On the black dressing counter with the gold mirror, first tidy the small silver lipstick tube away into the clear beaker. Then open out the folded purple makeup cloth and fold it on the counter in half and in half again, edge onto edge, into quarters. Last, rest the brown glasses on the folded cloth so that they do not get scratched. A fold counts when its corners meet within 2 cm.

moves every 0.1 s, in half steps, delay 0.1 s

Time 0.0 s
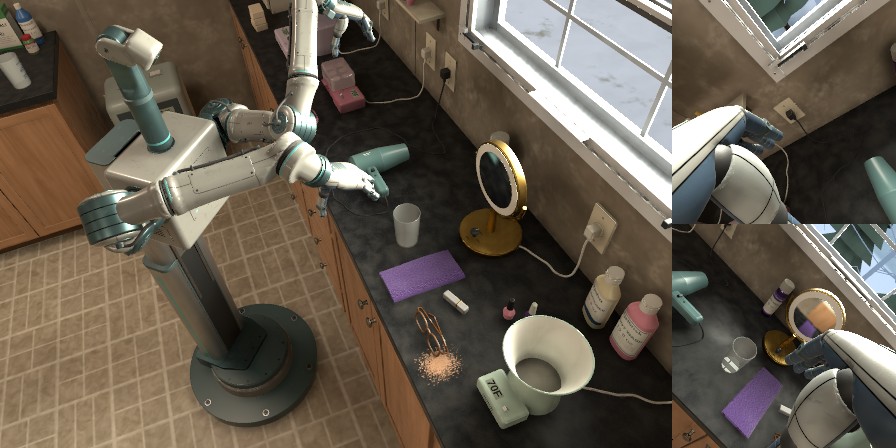C548 R483700444500600500587500550093t515490622i521603619m504605623r487605619l472601598e381657402 L493681568500600499413500451093t515510622i521397619m504395623r487394619l472398598e453689498

hold
Rm500499500
Ri498500500m500485501r500493502l500498501
Ri496500500m500461494r500464501l501481507
Ri495500500m501442477r501442485l504457503
Rm502449466r503439464l509440482
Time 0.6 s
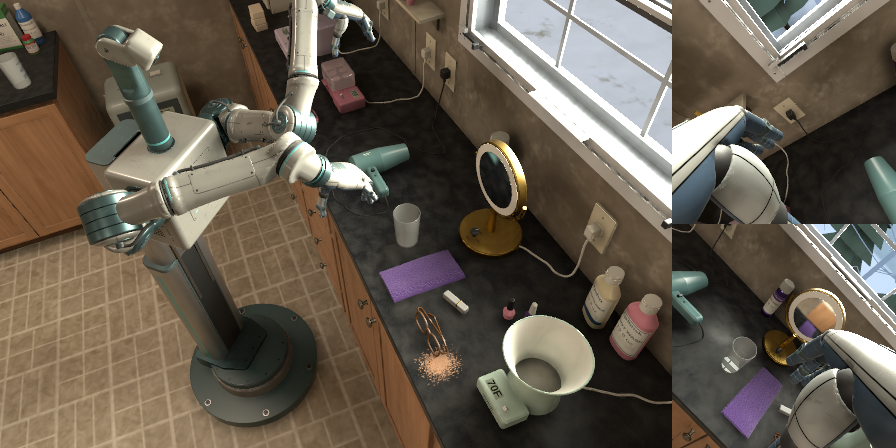C548 R483700444500600500587500550075t515490622i517603619m505556611r487558615l474571605e381657402 L493681568500600499413500451093t515510622i521397619m504395623r487394619l472398598e453689498

Rm502470470r504461462l509452467
Rm501489484r503484472l507474470
Rm501497493l503492484
Rt500501500i500499500m500499498l502498495
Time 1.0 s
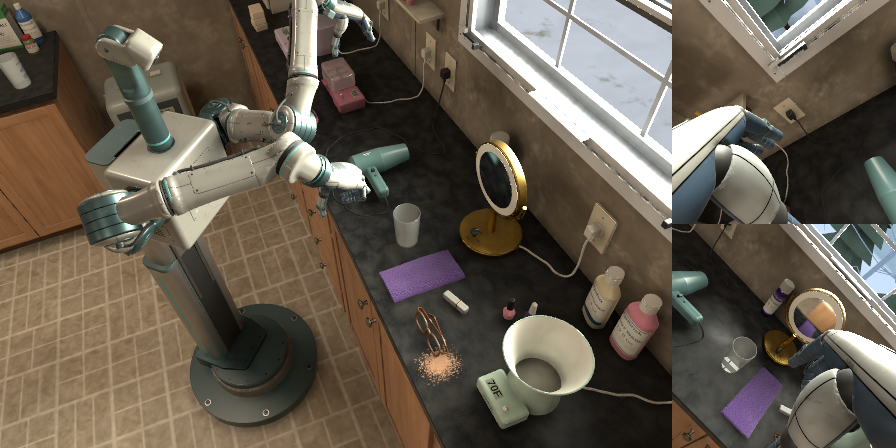C548 R483700444500600500587500550065t515490622i516603619m506537588r491532581l481533573e381657402 L493681568500600499413500451093t515510622i521397619m504395623r487394619l472398598e453689498

R519522495496498497500t500512500i499489503r500499497l501500498
R550554489491496493500t500512500i499490503
R571576484488496488500t500511500
R577584483486496488500t500512500i500490502r500500499
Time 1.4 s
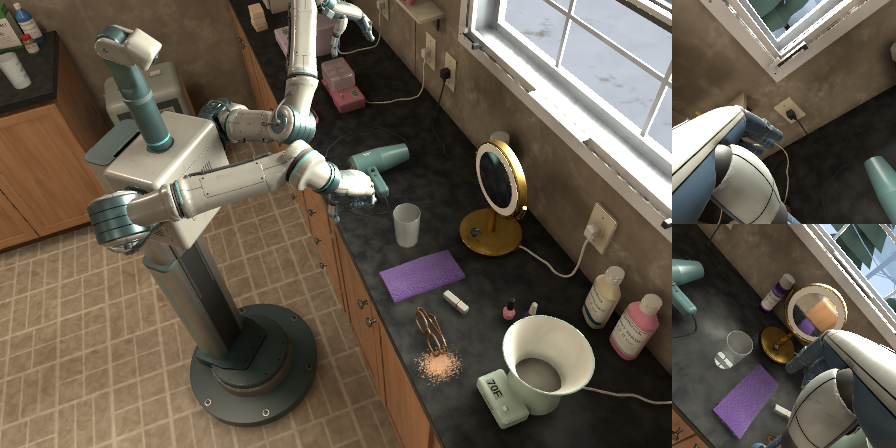C548 R492710442505600494586499552048t515502622i515594621m506536587r491531579l482532571e388660404 L493681568500600500413500451093t515510622i521397619m504395623r487394619l472398598e453689498

R575582484486496488500t500511500i500489502
R573580484484496486500t500509500i500488501
R573578484484496486500t500506500i500488501
R575582482486496486500t500505500i500496500
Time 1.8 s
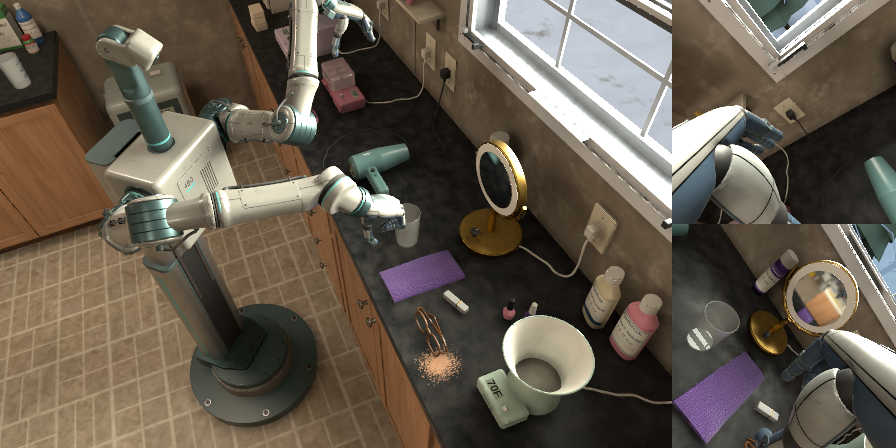C548 R508727438514598484584497555030t515513622i515580623m506536587r491531578l482533571e401668408 L493681568500600500413500451093t515510622i521397619m504395623r487394619l472398598e453689498

R575584482486494486500t500504500i500497500
R575584482486494486500t500505500i500502500e556564520
R575582482484496486500t500500499e555572524
R573580482484496486500t500501500i499500500
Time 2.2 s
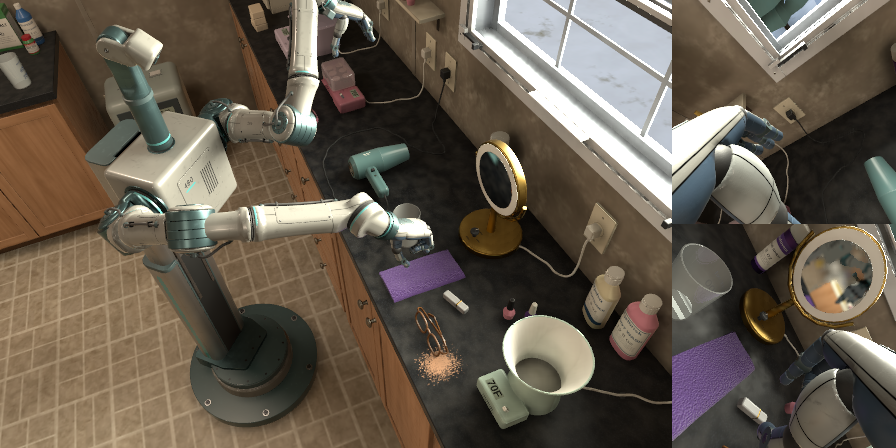C548 R527747433524593473581496559025t515518622i515579623m506536587r491531578l482533571e413682412 L493681568500600500413500451093t515510622i521397619m504395623r487394619l472398598e453689498

R573578484486494486500t500501500i500501500
R575580484486494486500t500502500
R556560488490498488500t500502500
R525528495495500493500
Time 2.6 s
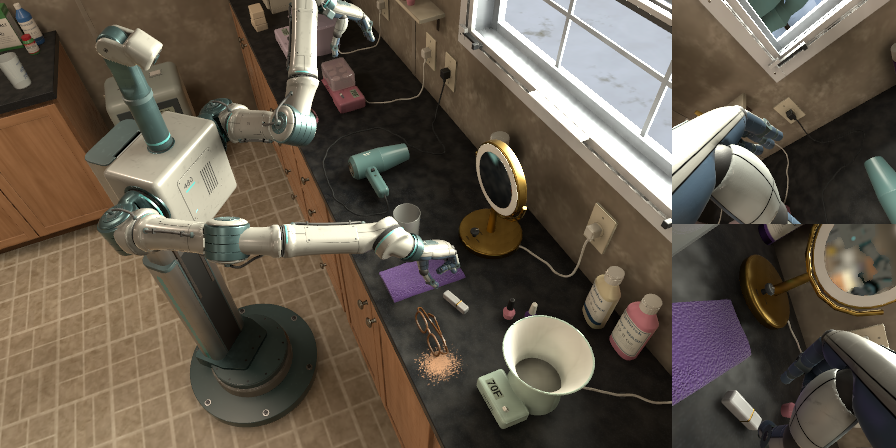C548 R539761430531589467579495561024t515519622i515579623m506536587r491531578l482533571e423702421 L493681568500600500413500451093t515510622i521397619m504395623r487394619l472398598e453689498

Rt500501500
Rt500504499i500499500m500500499r500500499l501500500
Rt501517495i501485499m500499496r500499496l501499497
Rt500499500i500501500m500500499r500500499l501500500
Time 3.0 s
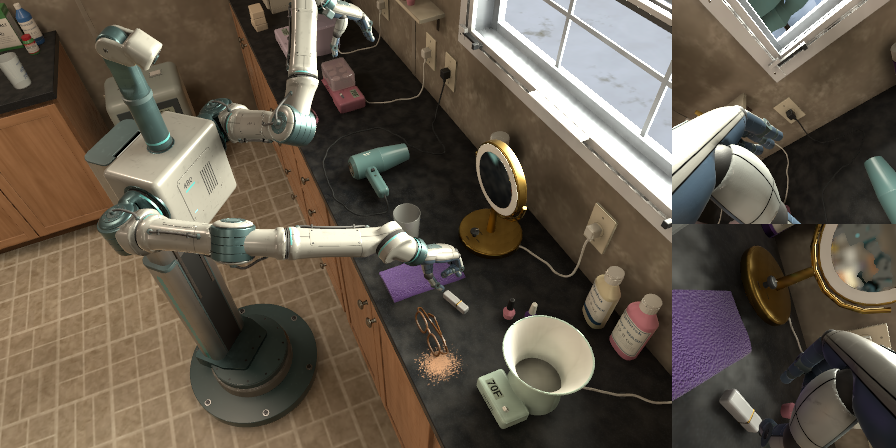C548 R540761430533588466579494561011t516528620i516572623m506536585r492531577l482532569e423702422 L493681568500600500413500451093t515510622i521397619m504395623r487394619l472398598e453689498

R504502501t499495501i499500500m500500501l500500501
Rt499491502i499504500r500500501
hold
R500500500
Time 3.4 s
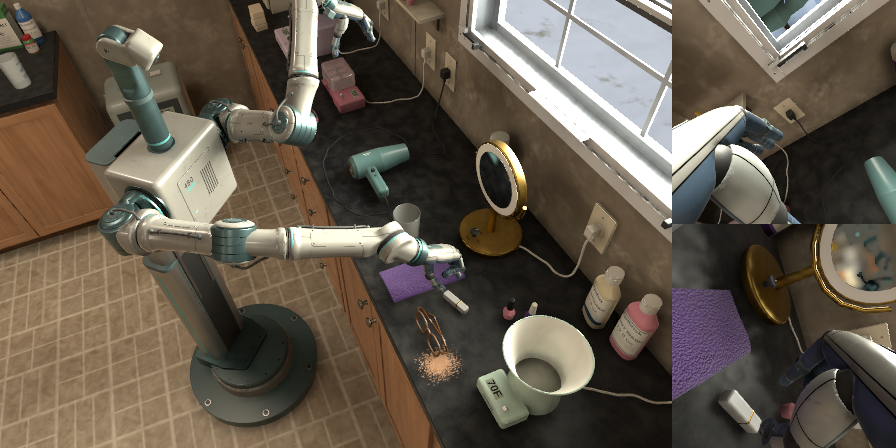C548 R540761430533588466579494561020t515520622i515575623m506536587r492531578l481532570e423703422 L493681568500600499413500451093t515510622i521397619m504395623r487394619l472398598e453689498

hold
hold
R502524500
R502548500500498500500
R502556500
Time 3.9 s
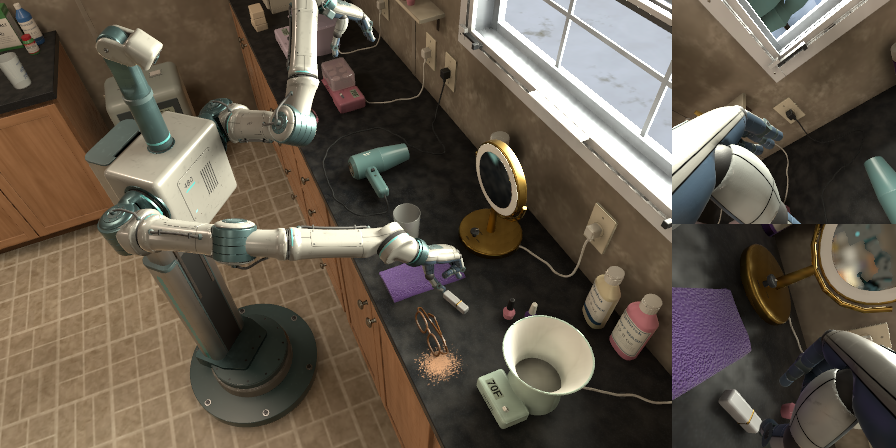C548 R540765430533588466579495561020t515520622i515575623m506536587r492531578l482532571e424706423 L493681568500600499413500451093t515510622i521397619m504395623r487394619l472398598e453689498

R502550500
R502540500
R500528500
R500522500
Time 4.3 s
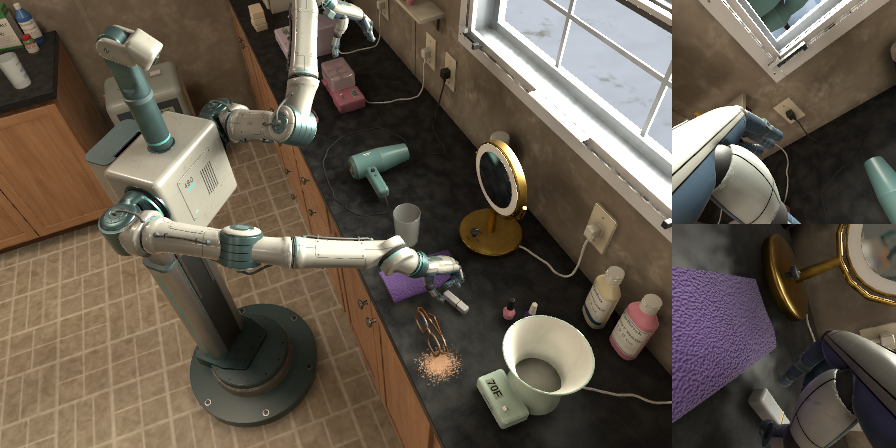C548 R541775430533588466578494562020t515520622i515575623m506536587r492531578l482532571e424713425 L493681568500600500413500451093t515510622i521397619m504395623r487394619l472398598e453689498

R500522500
R500514500
hold
hold
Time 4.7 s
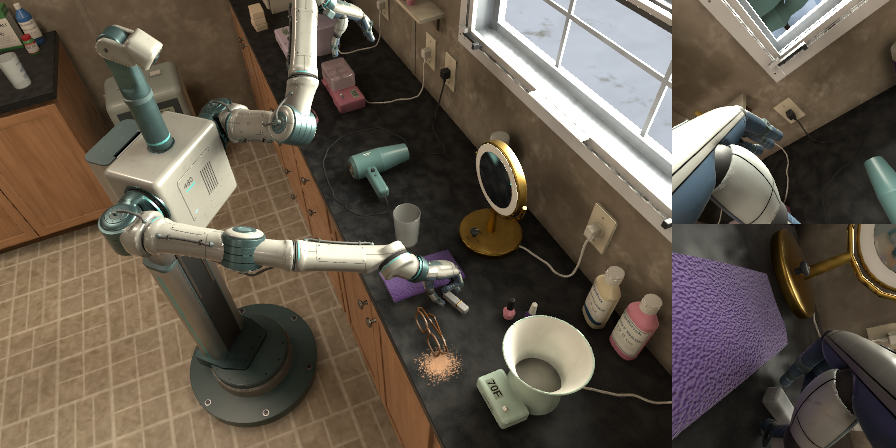C548 R541778430533588466578494562020t514521621i515575623m506536587r492531578l482532571e424715426 L493681568500600499413500451093t515510622i521397619m504395623r487394619l472398598e453689498

R500502500t502504501i500492500
R500500500
Rt501504500i500492499
R502502500500498500500t501505500i500493499
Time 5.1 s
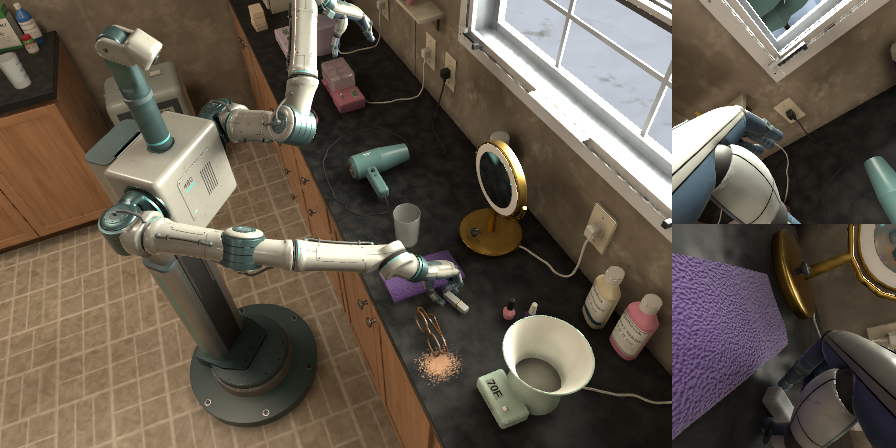C548 R541778430533588466578495562013t514523622i515566623m506536587r492531578l482532571e424714426 L493681568500600499413500451093t515510622i521397619m504395623r487394619l472398598e453689498

Rt501505500
R500502500500500500500t501505500i500499500
Rt501505500
Rt501506500
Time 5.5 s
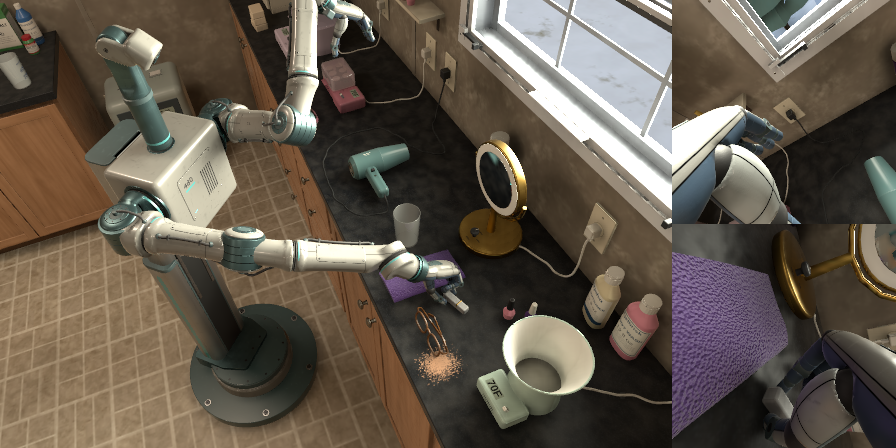C548 R541778430533588466578495562008t514527622i515564622m506536587r492531578l482532571e424715426 L493681568500600499413500451093t515510622i521397619m504395623r487394619l472398598e453689498

Rt501506500i500499500
Rt501506500i499504501
Rt501506500
Rt502506499i500503500
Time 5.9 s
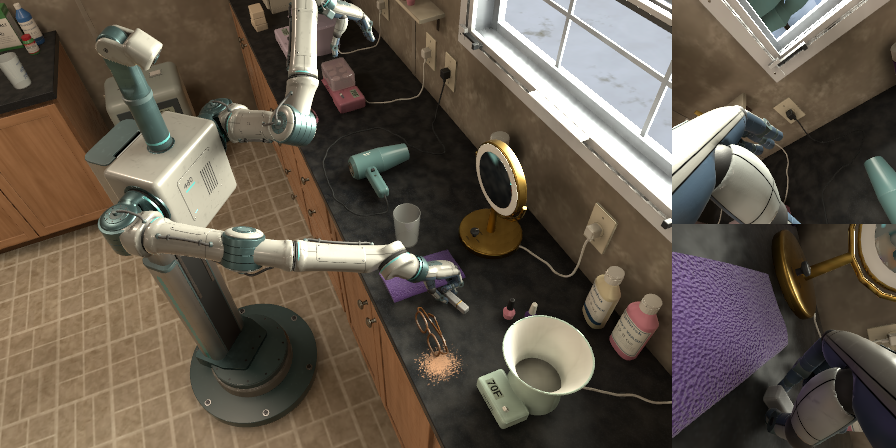C548 R541778430533588466578495562003t514533622i515567623m506536587r492531578l482532571e424715426 L493681568500600499413500451093t515510622i521397619m504395623r487394619l472398598e453689498

Rt501505499
Rt501505500
Rt501501500i500498500m500500499l501500500
Rm500500498r500500498l501500499
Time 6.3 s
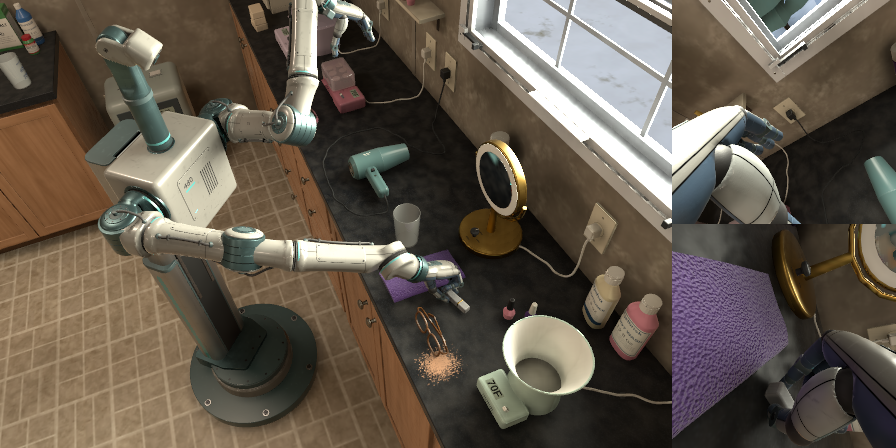C548 R541778430533588466578495562001t514537623i515569623m506536587r492531578l482532570e424715426 L493681568500600499413500451093t515510622i521397619m504395623r487394619l472398598e453689498

Rm500499498
Rt501500499l501500499e499512494
hold
Rm500500499e497516492
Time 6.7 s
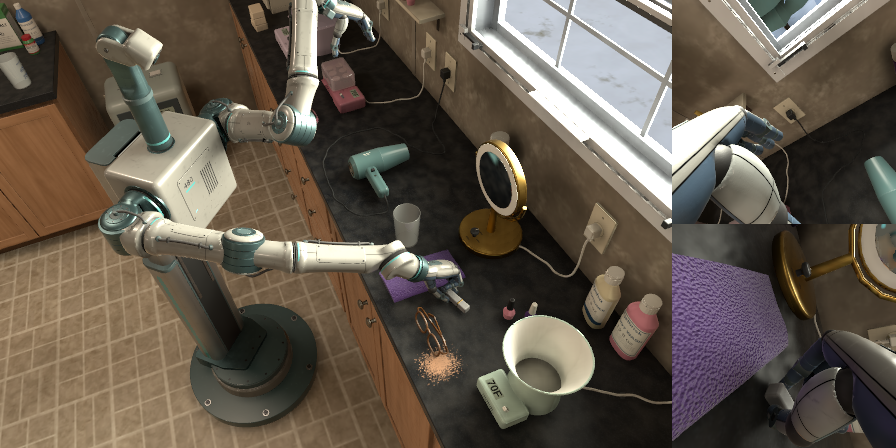C548 R541778430533588466578495562001t514535622i515568623m506535585r492531577l482532569e424716425 L493681568500600499413500451093t515510622i521397619m504395623r487394619l472398598e453689498

Rr500499499
Ri500499500l500500499e495518493
hold
R505478493
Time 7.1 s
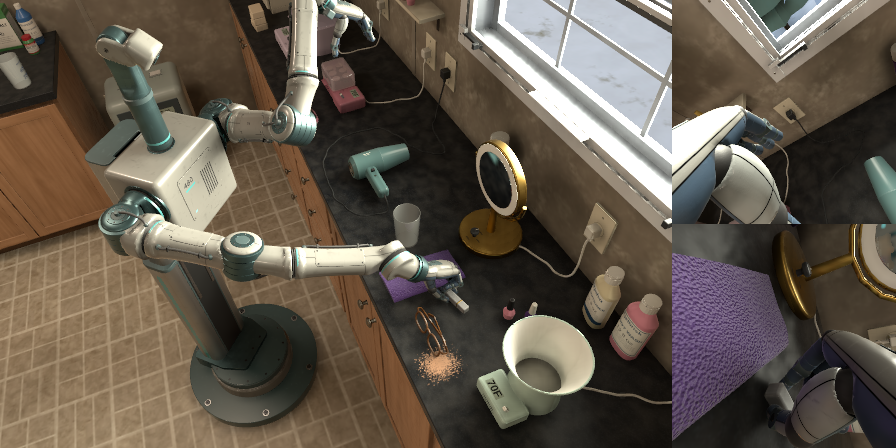C548 R541778430533588466578495562001t514535622i515568623m506535584r492530576l482532568e423719424 L493681568500600499413500451093t515510622i521397619m504395623r487394619l472398598e453689498

R510446487r500500499l501500500e505486505
R512420490e504474503
R506410497
R501404506
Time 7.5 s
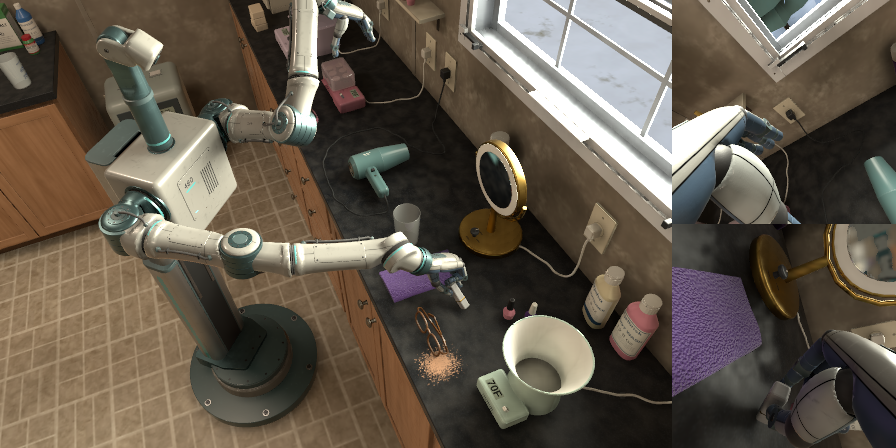C548 R543763428533588466578495562001t515535622i515568623m506535584r492530576l482532568e424714424 L493681568500600500413500451093t515510622i521397619m504395623r487394619l472398598e453689498

R494400517500502502500
R485414534501508504500
R478430553503514505500
R469452574503520506500e492452497
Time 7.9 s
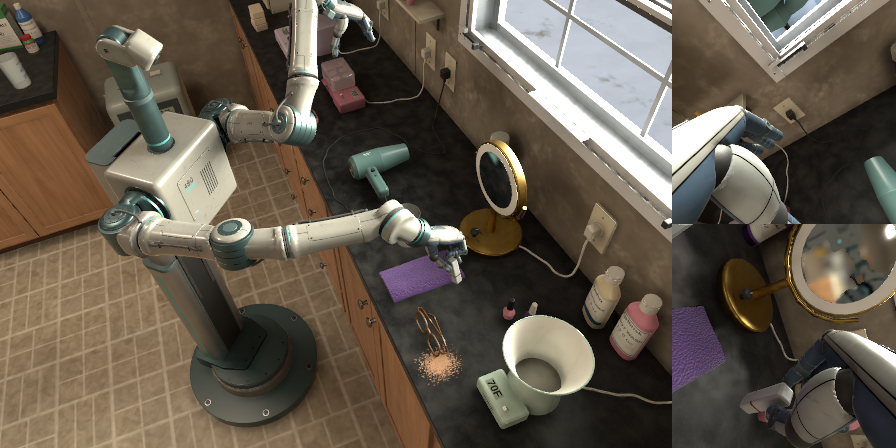C548 R539743437528589465583496556001t515535622i515568623m506535584r492530576l482532568e422701421 L493681568500600500413500451093t515510622i521397619m504395623r487394619l472398598e453689498

R461468587505526509500
R458476595507530509500
R458480597505532511500
R458480597505532511500
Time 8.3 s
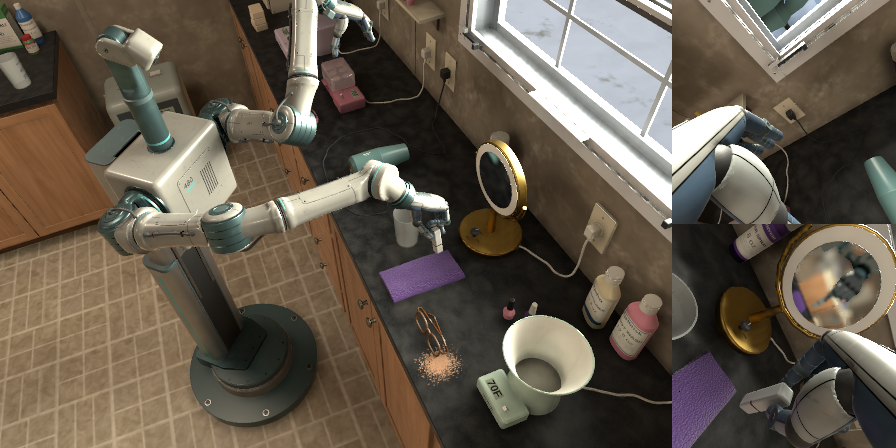C548 R531739455516592464592500539001t515535622i515568623m506535584r492530576l482532568e422691427 L493681568500600500413500451093t515510622i521397619m504395623r487394619l472398598e453689498

R458480599507530511500e506480559
R458478599507530511500e505488565
R458480595507530511500e502490573
R470486569503522506500e500492559
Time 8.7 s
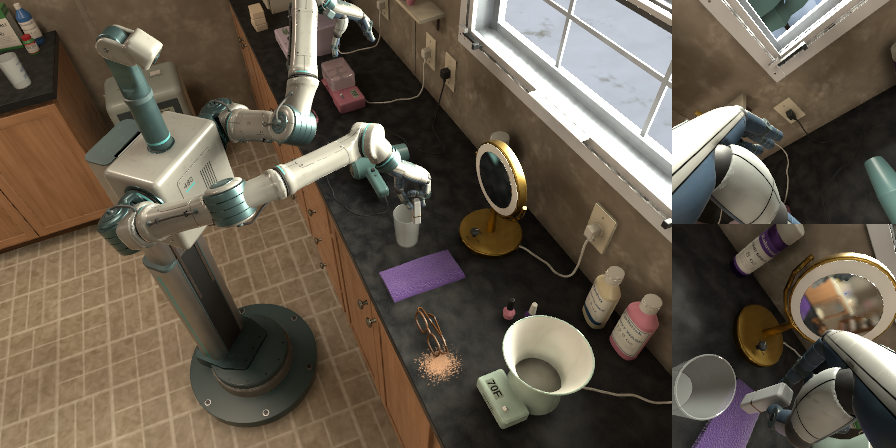C548 R520734478499594467599506516001t515535622i515568623m506535584r492530576l482532568e423687441 L493681568500600500413500451093t515510622i521397619m504395623r487394619l472398598e453689498

R486494530e500498526
hold
hold
hold
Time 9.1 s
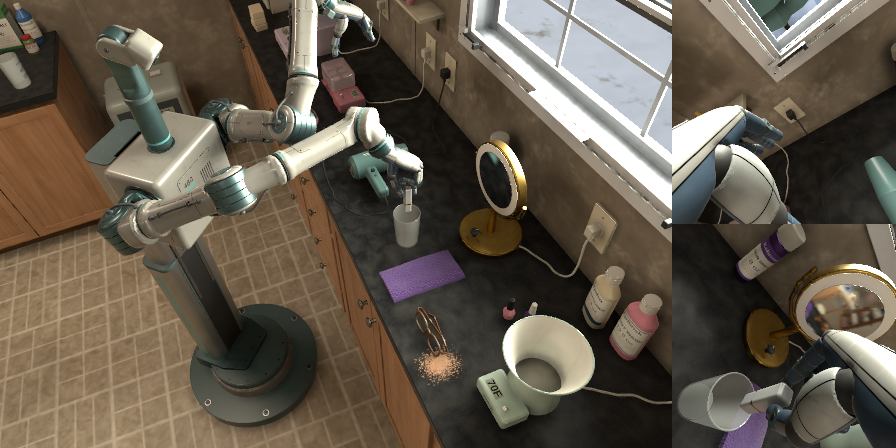C548 R519734480498594466599507514001t515535622i515568623m506535584r492530576l482532568e423687444 L493681568500600500413500451093t515510622i521397619m504395623r487394619l472398598e453689498

hold
hold
hold
R500498500
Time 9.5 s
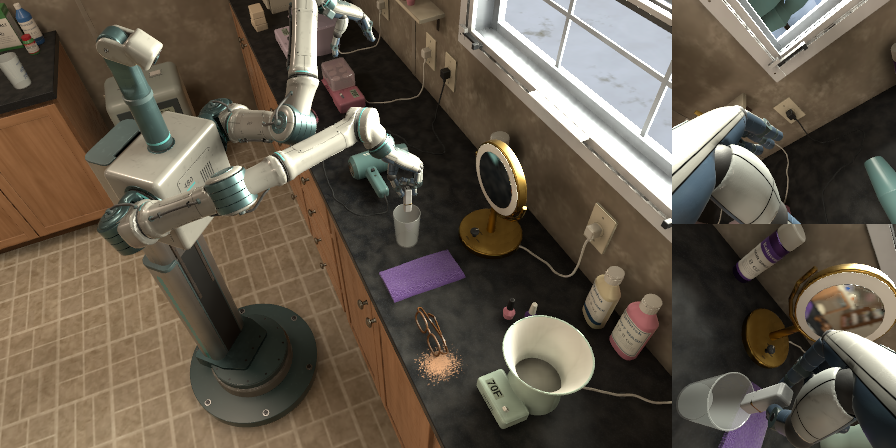C548 R519734480498594466599507514001t515535622i515568623m506535584r492530576l482532568e423687444 L493681568500600499413500451093t515510622i521397619m504395623r487394619l472398598e453689498

hold
hold
R500532502
R502562502
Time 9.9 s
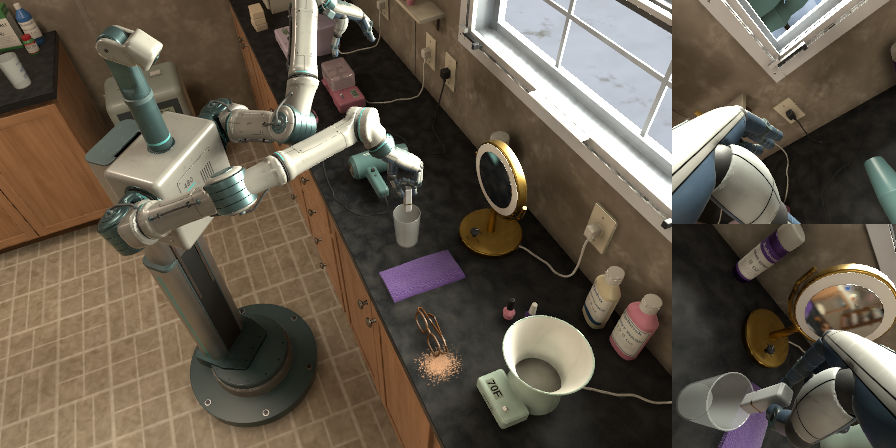C548 R519738480498594466599507514001t515535622i515568623m506535584r492530576l482532568e423687444 L493681568500600499413500451093t515510622i521397619m504395623r487394619l472398598e453689498

R504566501
R504556501
R502544500
R500536502e505518497
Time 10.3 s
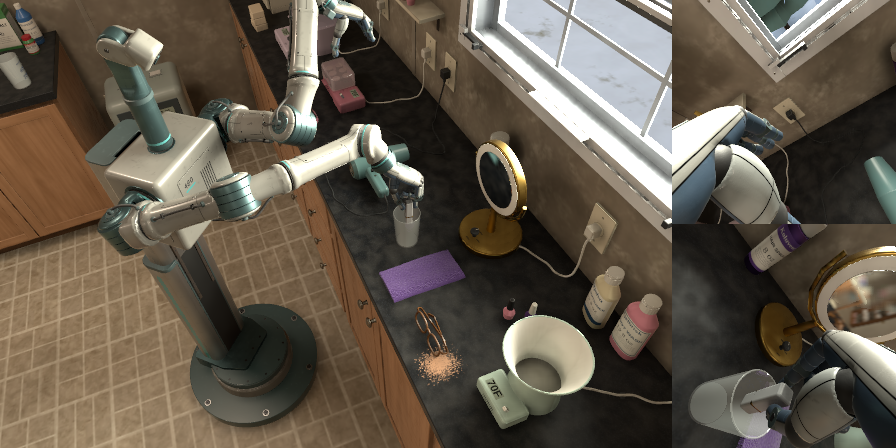C548 R520748480498594466599507514001t515535622i515568623m506535584r492530576l482532568e424691444 L493681568500600500413500451093t515510622i521397619m504395623r487394619l472398598e453689498

R500532502e503518494
R500532500
R500520498
hold
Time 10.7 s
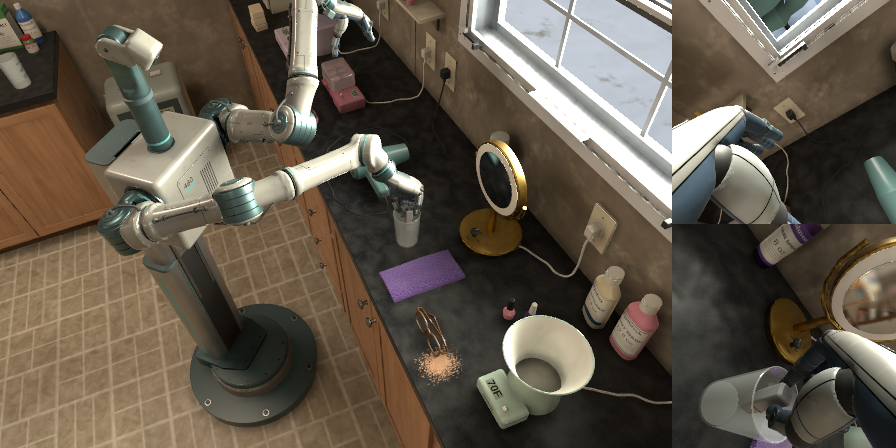C548 R520755480498594466599507514001t515535622i515568623m506535584r492530576l482532568e425694443 L493681568500600500413500451093t515510622i521397619m504395623r487394619l472398598e453689498

hold
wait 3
R500500498
hold
hold
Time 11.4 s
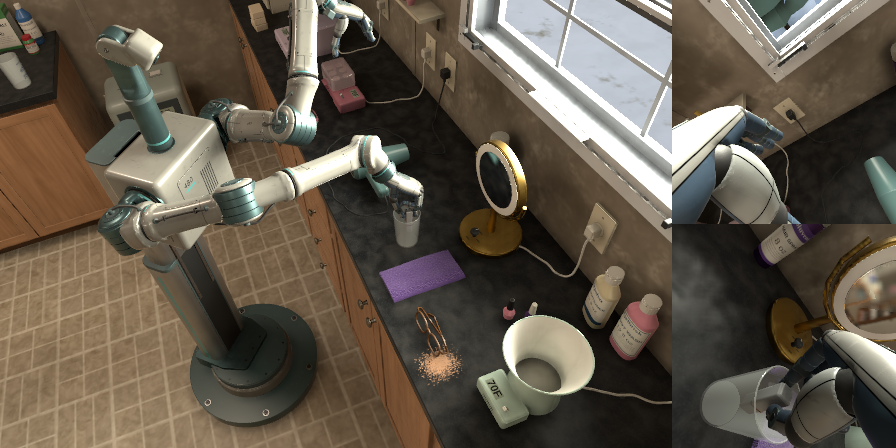C548 R519754480498594466599507514001t515535622i515568623m506535584r492530576l482532568e425694443 L493681568500600499413500451093t515510622i521397619m504395623r487394619l472398598e453689498

hold
Rt500501500
Rt500501500i500501500
Rt500498500i500502500
Rt500496500i500504500
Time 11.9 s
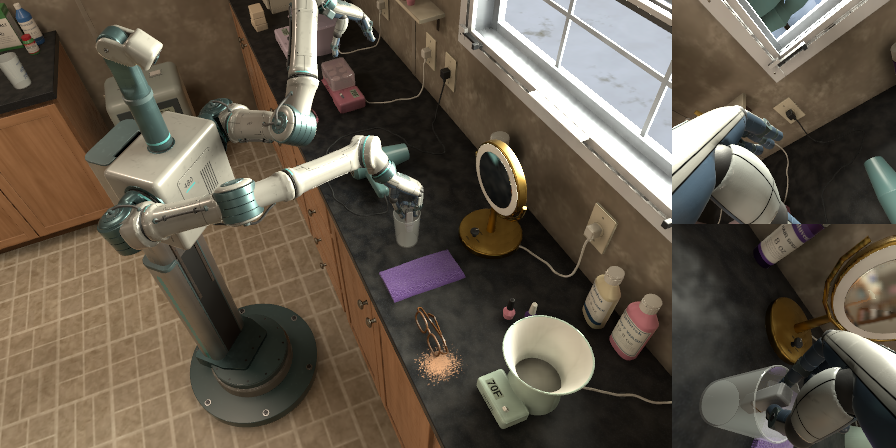C548 R519754480498594466599507514003t515534622i515569623m506535584r492530576l482532568e425694443 L493681568500600499413500451093t515510622i521397619m504395623r487394619l472398598e453689498

hold
Rt500494500i500499500m500500501r500500501l500500501
Rm500500502l500501502
Rm500501502r500501502
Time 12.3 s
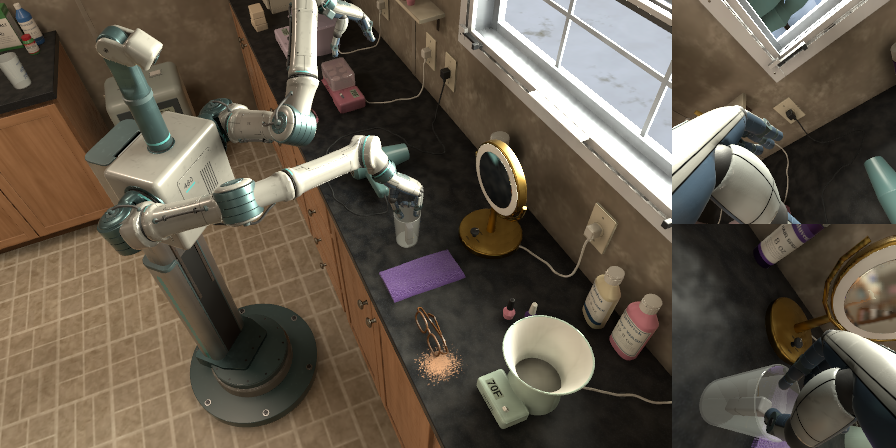C548 R519754480498594466599507514009t515528622i515569623m506535585r492530577l482532569e425694443 L493681568500600499413500451093t515510622i521397619m504395623r487394619l472398598e453689498

Rl500501502
hold
Rm500500501r499500500
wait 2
R502464498t501488500i500511500
R503434492t500479500i500519499
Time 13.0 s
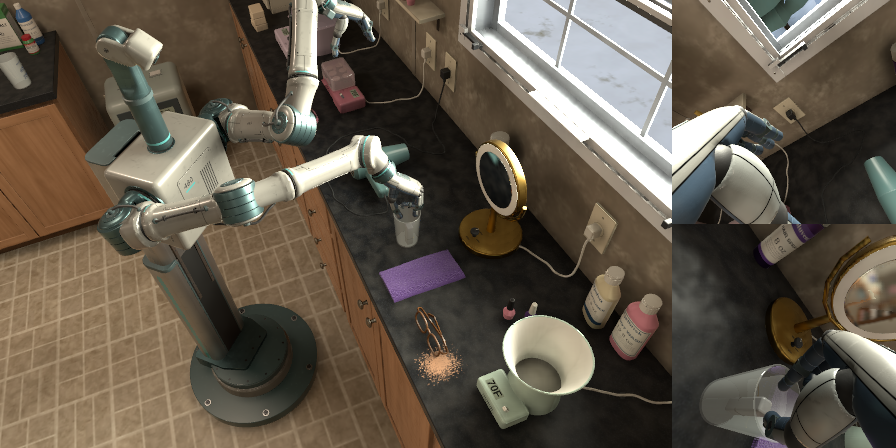C548 R520752480498594466599507514013t515526622i515571623m506536587r491531578l481532570e425693443 L493681568500600500413500451093t515510622i521397619m504395623r487394619l472398598e453689498

R504442468500498500500t500481500
R504472442500496498500i500510499
R508498416500494498500e491494432
R510514402498494498500e490506426
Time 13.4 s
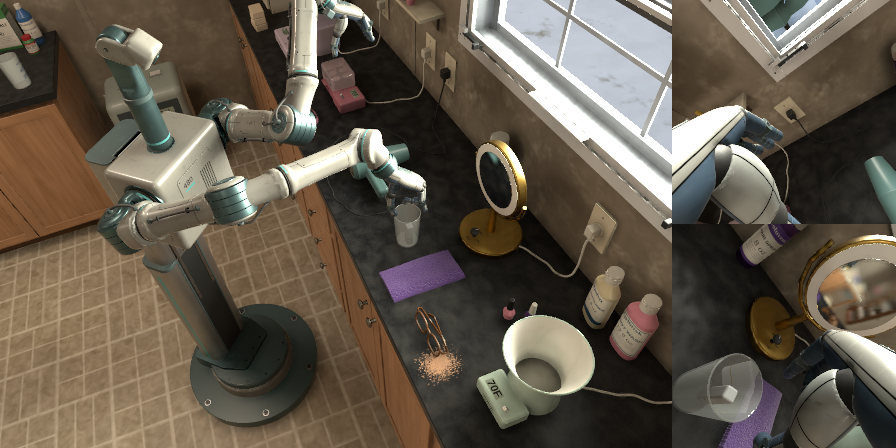C548 R521745466501594466598506517040t515507622i515588622m506536587r491531578l481532570e423689434 L493681568500600499413500451093t515510622i521397619m504395623r487394619l472398598e453689498

R508520400498494498500e488510426
R506520402498494498500
R506518402498492498500
R508520400498492498500
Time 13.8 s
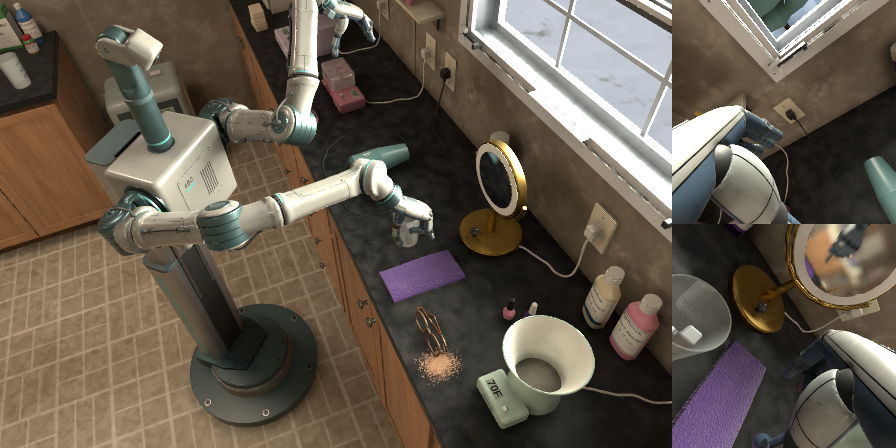C548 R523748447504594465598504522040t515507622i515588622m506536587r491531578l481532570e420691419 L493681568500600499413500451093t515510622i521397619m504395623r487394619l472398598e453689498

R508520400501494496500
R508520400501494496500e481524447
R508520398498492498500e481532451
R508520402498492498500
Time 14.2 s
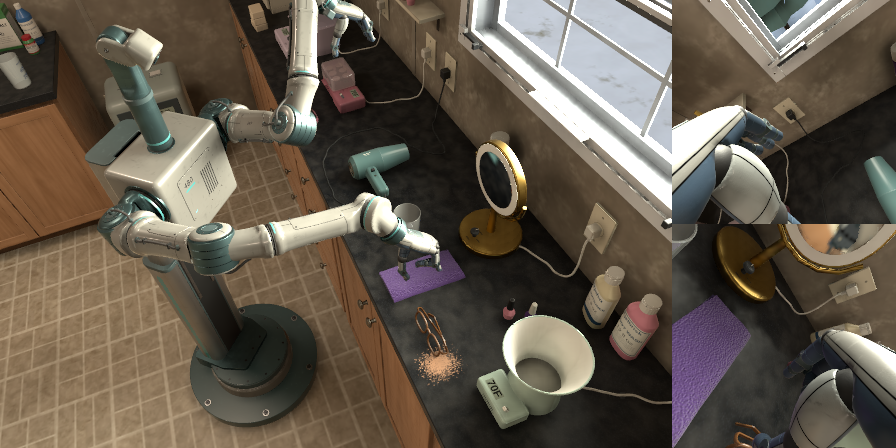C548 R525753422509593465596502528040t515507622i515588622m506536587r491531578l481532570e416696408 L493681568500600499413500451093t515510622i521397619m504395623r487394619l472398598e453689498

R506518400499494496500
R505516408499494496500
R504510442
R503504480
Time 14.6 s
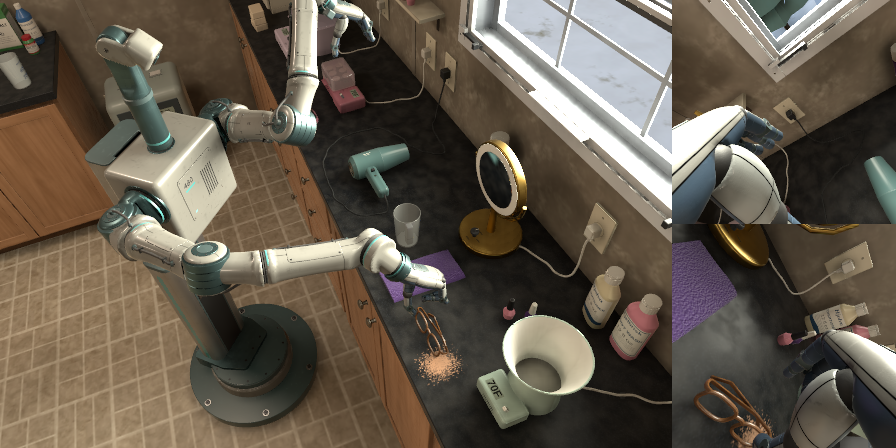C548 R526756407512593465595500531040t515507622i515588622m506536587r491531578l481532570e413700403 L493681568500600500413500451093t515510622i521397619m504395623r487394619l472398598e453689498

hold
hold
hold
hold
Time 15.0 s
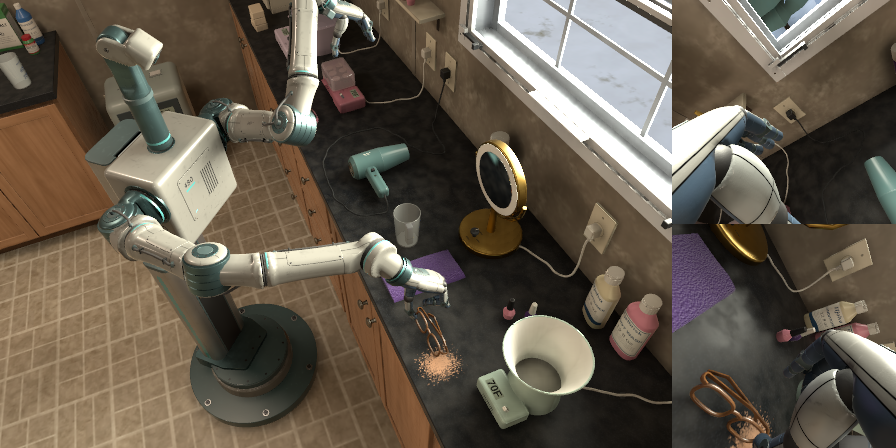C548 R526756407512593464595500531040t515507622i515588622m506536587r491531578l481532570e413700403 L493681568500600499413500451093t515510622i521397619m504395623r487394619l472398598e453689498

R503526494500498500500
R507552491
R507556491e507536505
R505544495
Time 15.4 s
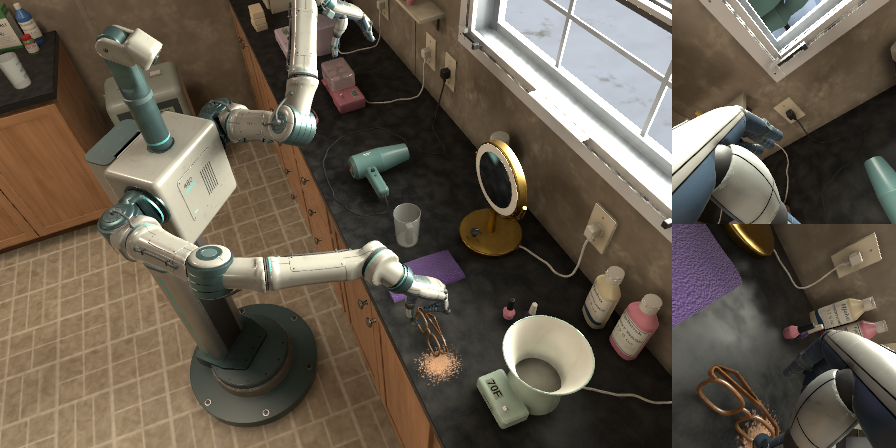C548 R527764406512593464595500532040t515507622i515588622m506536587r491531578l481532570e414705404 L493681568500600500413500451093t515510622i521397619m504395623r487394619l472398598e453689498

R503536496
R500530498
R500530498
R500528498
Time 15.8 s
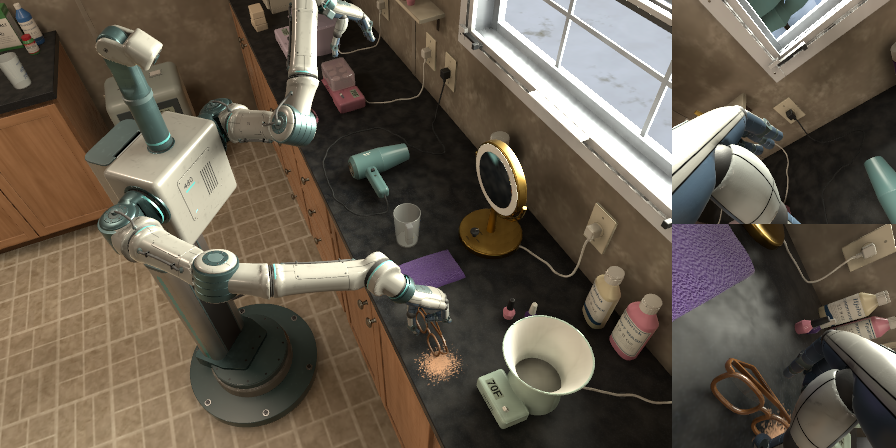C548 R527771405512593464595500532040t515507622i515588622m506536587r491531578l481532570e415709404 L493681568500600499413500451093t515510622i521397619m504395623r487394619l472398598e453689498

R500518500
hold
R500500500
hold
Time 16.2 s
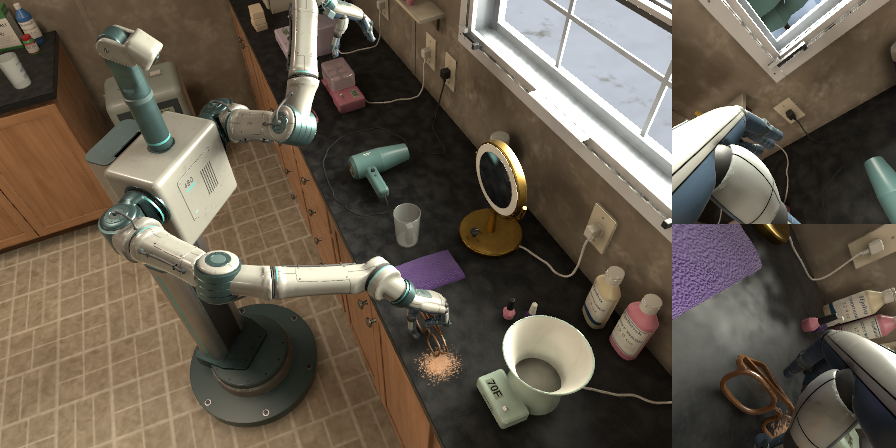C548 R527773405512593464595500532040t515507622i515588622m506536587r491531578l481532570e415710405 L493681568500600500413500451093t515510622i521397619m504395623r487394619l472398598e453689498

Rt500504500i500495500
hold
Rt500504500i500495500
Ri500491500
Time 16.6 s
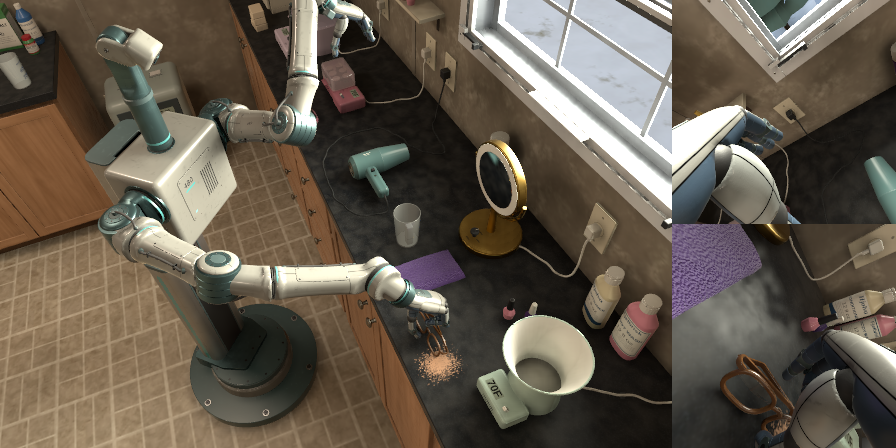C548 R527773405512593464595500532034t515510622i515583623m506536587r491531578l481532570e415710405 L493681568500600500413500451093t515510622i521397619m504395623r487394619l472398598e453689498

Ri500491500
Rt500501500
Rt500503500i500495500
Rt500504500
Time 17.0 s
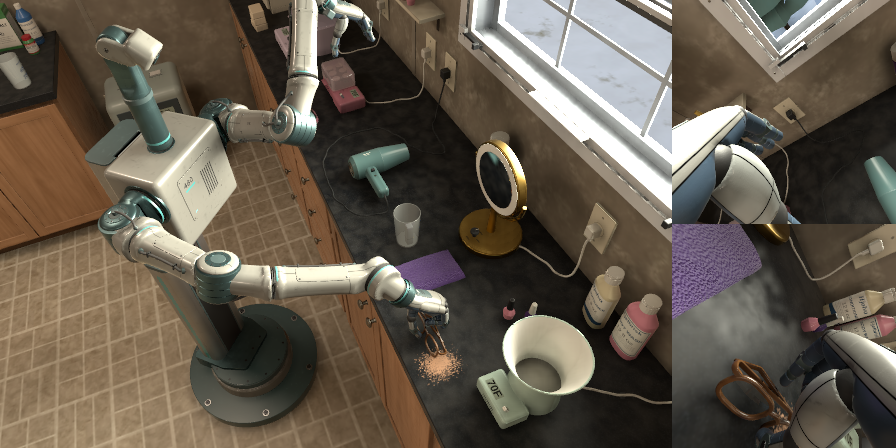C548 R527773405512593464595500532026t515513622i515573623m506536587r491531578l481532570e415710405 L493681568500600499413500451093t515510622i521397619m504395623r487394619l472398598e453689498

Rt500504500
Rt500504500i499497500
Rt500504500
Rt500504500i500498500
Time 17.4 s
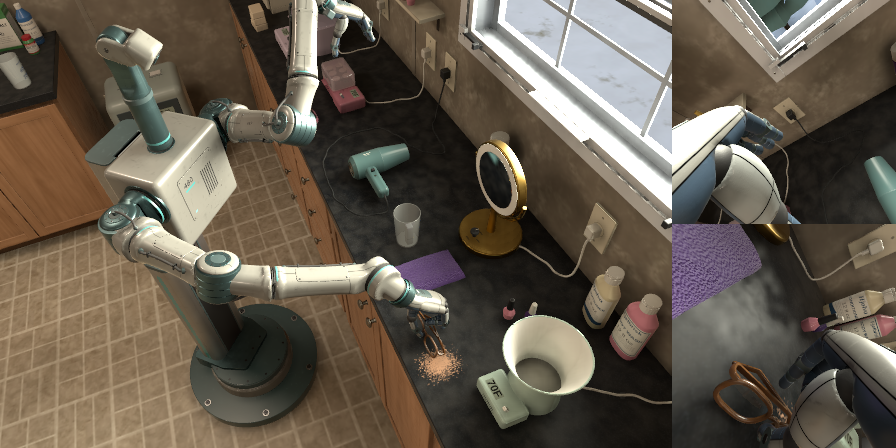C548 R527773405512593464595500532021t515517622i515571623m506536587r491531578l481532570e415710405 L493681568500600499413500451093t515510622i521397619m504395623r487394619l472398598e453689498

Rt500501500i500501500
Rt501505499i501496500m500500498r500500498l501500499
Rm500498496r501499496l502499496
Ri501495499m500498496
Rt500505499i500494499m500498496r500499496l501499496
Rm500499496r500499496l501500497
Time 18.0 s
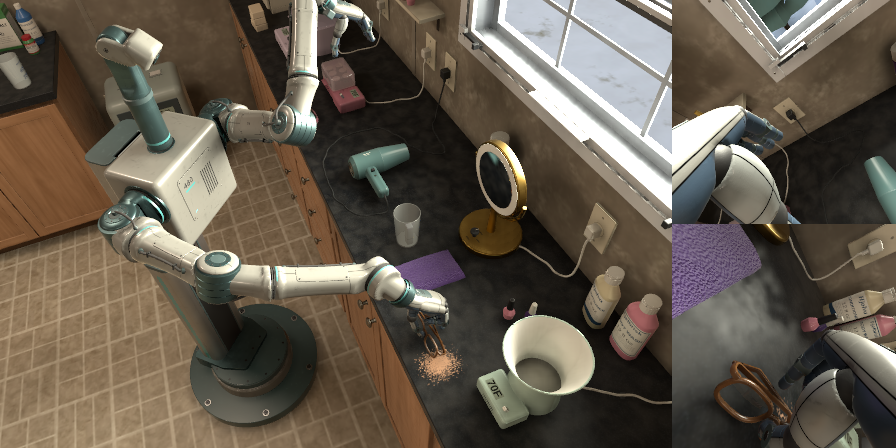C548 R527773405512593464595500532019t515519622i515570623m506535583r492530575l483531567e415710405 L493681568500600499413500451093t515510622i521397619m504395623r487394619l472398598e453689498

Rr500499496
R500498500m500500497
R500486500
R500472500
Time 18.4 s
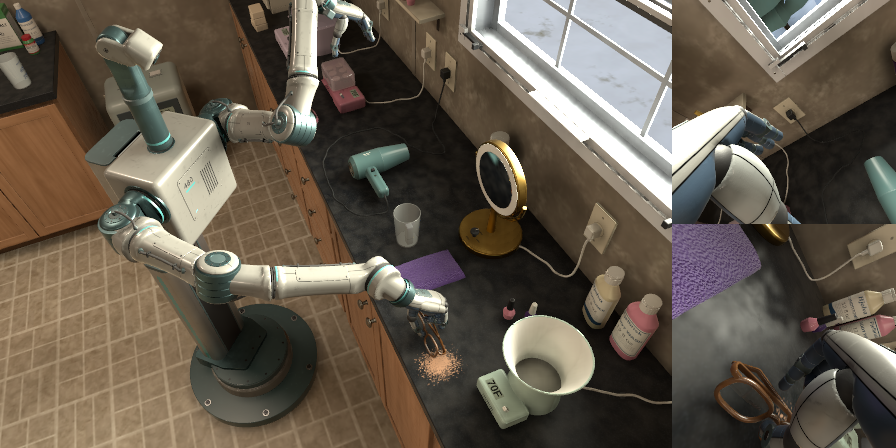C548 R527772405512593464595500532014t515522621i515567622m506534579r492530572l483531564e415709405 L493681568500600499413500451093t515510622i521397619m504395623r487394619l472398598e453689498

R500466500r500500498
R500468500t500502500i500499500
R500478500t500502501i500502501m500502508r499502507l499501507
Rt500503501i500502501
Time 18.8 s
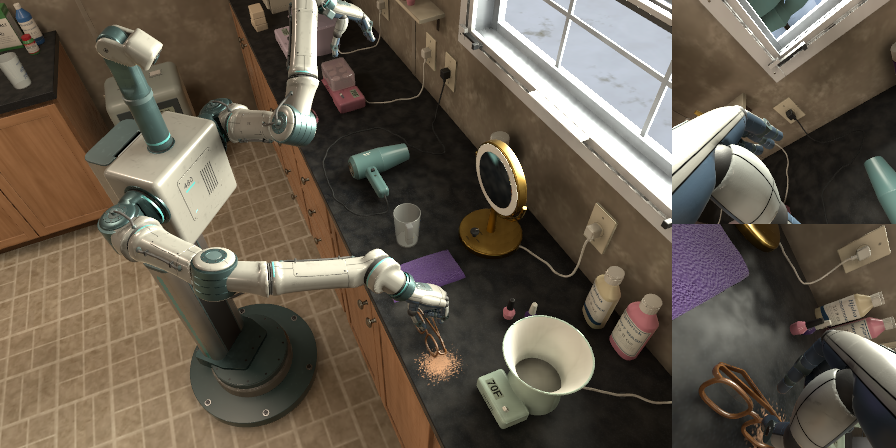C548 R527766405512593464595500532011t515524621i515565622m506534580r492530573l483531565e415706404 L493681568500600499413500451093t515510622i521397619m504395623r487394619l472398598e453689498

Rt500503501i500500501
Rt500505500i500496499
Rt500505500i501495499
Rt500505500i500497500
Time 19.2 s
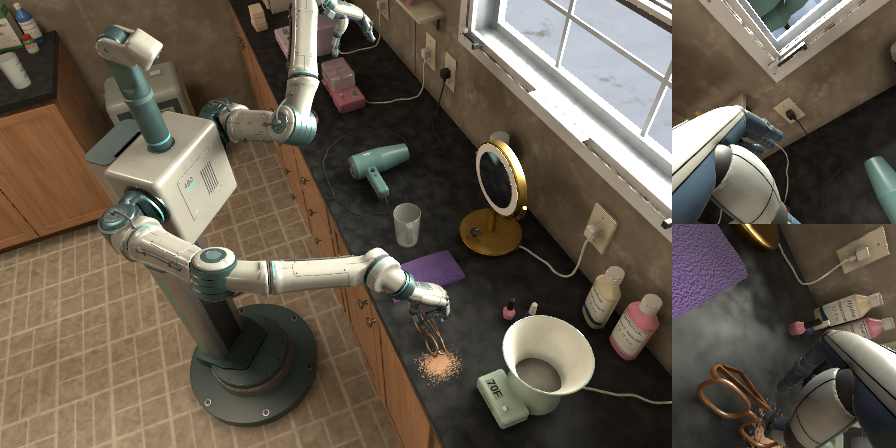C548 R527766405512593464595500532006t515529622i516563622m506536586r491532579l482532570e415706404 L493681568500600500413500451093t515510622i521397619m504395623r487394619l472398598e453689498

Rt500504500i500502500
Rt500504500i500502500
Rt500504500i500498500
Rt500504500i500499500
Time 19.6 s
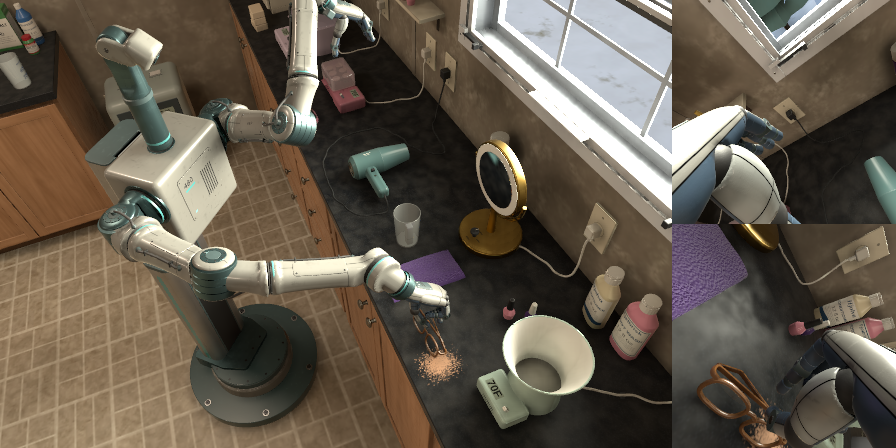C548 R527766405512593464595500532001t515534622i516564622m506536587r491532579l482532570e415706404 L493681568500600499413500451093t515510622i521397619m504395623r487394619l472398598e453689498

Rt500504500i500501500
Rt499504500i500497500
Rt500504500i501496499
Rt500504500i501495499
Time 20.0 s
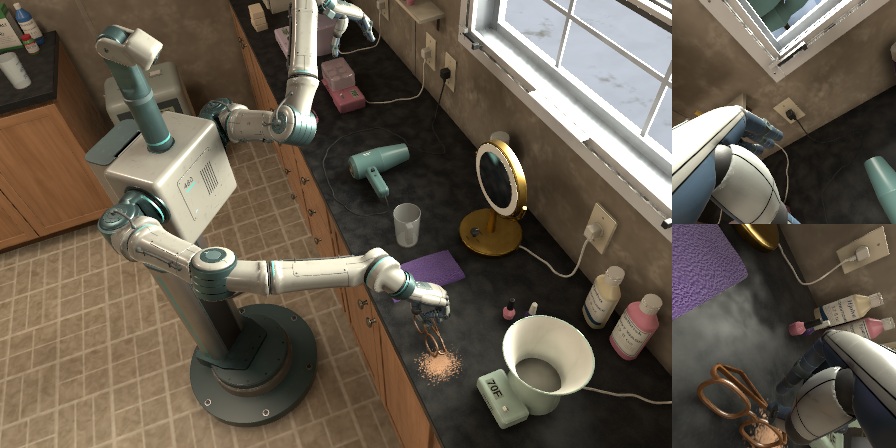C548 R527766405512593464595500532000t515539622i516560622m506536587r491532579l482532570e415706404 L493681568500600499413500451093t515510622i521397619m504395623r487394619l472398598e453689498

Rt500504500
Rt500505500i499504501
hold
hold
Ri500496499
